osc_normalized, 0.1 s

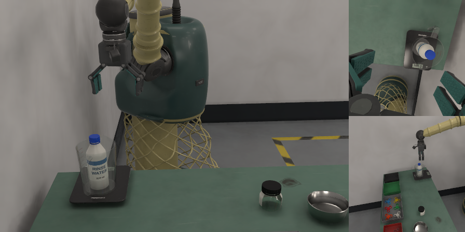R 562 -777 327, 0 0 -100, -82 -57 0, 112. Camera 1469 -1470 708, -65 66 -38, 72 70 -2

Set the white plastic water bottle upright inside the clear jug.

[0.021, 0.026, 0.009, 0.000, 0.000, 0.000, -1.00]
